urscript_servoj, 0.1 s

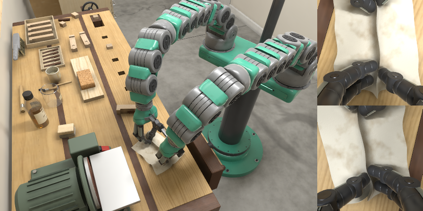R joints 3 23 -9 4 17 28 24, 819 -1 892, 10 20 -97, 98 -16 7, 0, tips 0 -8 145, 12 4 148, -12 12 145. L joints -6 25 3 1 13 33 -7, 836 105 892, 3 -26 -97, -99 16 -7, 1, tips 0 19 145, 12 3 145, -12 -1 145. Camera 1205 427 1670, -50 -48 -72, -70 71 0
servoj([0.0532, 0.3945, -0.1651, 0.0779, 0.2927, 0.4924, 0.4105]) # right
rq_move(255) # right
set_thumb([0.000, -0.008, 0.145]) # right
set_index([0.012, 0.004, 0.148]) # right
set_middle([-0.012, 0.012, 0.145]) # right
servoj([-0.1128, 0.4322, 0.0580, 0.0218, 0.2313, 0.5747, -0.1275]) # left
rq_move(252) # left
set_thumb([0.000, 0.019, 0.145]) # left
set_index([0.012, 0.003, 0.145]) # left
set_middle([-0.012, -0.001, 0.145]) # left

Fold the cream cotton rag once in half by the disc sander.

servoj([0.0453, 0.3788, -0.1637, 0.0793, 0.2884, 0.5018, 0.4285]) # right
set_thumb([0.000, 0.018, 0.129]) # right
set_index([0.012, -0.020, 0.134]) # right
set_middle([-0.012, -0.005, 0.137]) # right
servoj([-0.1104, 0.4148, 0.0558, 0.0279, 0.2252, 0.5777, -0.1321]) # left
rq_move(255) # left
set_thumb([0.000, 0.014, 0.143]) # left
set_index([0.012, 0.004, 0.144]) # left
set_middle([-0.012, 0.001, 0.144]) # left
